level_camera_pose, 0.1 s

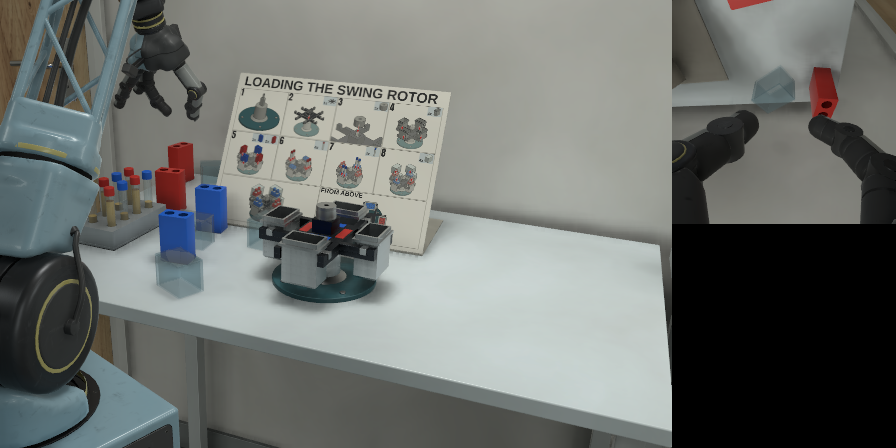R -308 324 1478, 18 93 33, -88 0 47, 44, tips 0 -35 176, 30 125 157, 0 32 178, -30 122 159. Base. Camera 514, 1 36 93, 100 -3 0
R423581619518593533412500547044t500500500i500500500m500500500r500500500 B500500500

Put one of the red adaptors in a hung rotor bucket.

R420584630518592535412500547044r500503497
